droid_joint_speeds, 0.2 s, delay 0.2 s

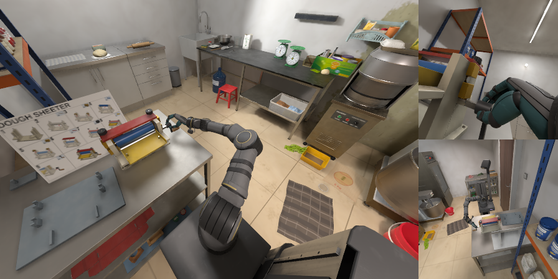R joints -104 -72 -118 83 -128 -40 83, 606 -151 86, 51 66 -54, 73 -1 68, 18, tips 12 23 104, 17 53 105, 3 54 105. Torso joints 478. Base. Head -43 47. Camera -2 103 611, 50 -47 -73, -69 -73 0

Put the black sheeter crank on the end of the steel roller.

[0.01, 0.01, 0.00, 0.02, 0.01, 0.00, -0.01, 0.97, 0.000, 0.000, 0.000, 0.000, 0.000, 0.000, 0.000, 0.000, 0.000, 0.000, 0.000, 0.000, 0.00, 0.00, 0.00]
